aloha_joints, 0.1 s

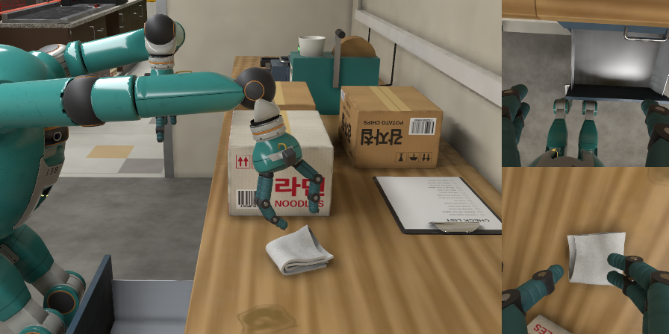R joints 116 62 -84 35 -86 76 -21, 730 -464 955, 32 -12 -94, -89 -36 -26, 50, tips 0 -34 145, 12 33 146, -12 33 147. L joints 126 34 -66 93 -77 101 -1, 436 -51 994, 0 0 -100, 0 -100 0, 126, tips 0 75 145, 12 -74 147, -12 -74 147. Torso joints 386. Camera 650 -1397 1387, 0 94 -35, 100 0 0
[2.193, 0.590, -1.149, 1.616, -1.345, 1.758, -0.023, 1.00, 0.000, 0.075, 0.145, 0.012, -0.074, 0.147, -0.012, -0.074, 0.147, 2.032, 1.085, -1.471, 0.606, -1.499, 1.329, -0.375, 0.40, 0.000, -0.034, 0.145, 0.012, 0.033, 0.146, -0.012, 0.033, 0.147, 0.386]

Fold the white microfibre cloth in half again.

[2.193, 0.589, -1.148, 1.617, -1.345, 1.758, -0.022, 1.00, 0.000, 0.075, 0.145, 0.012, -0.074, 0.147, -0.012, -0.074, 0.147, 2.090, 1.122, -1.472, 0.632, -1.508, 1.397, -0.379, 0.40, 0.000, -0.034, 0.146, 0.012, 0.033, 0.146, -0.012, 0.034, 0.147, 0.386]
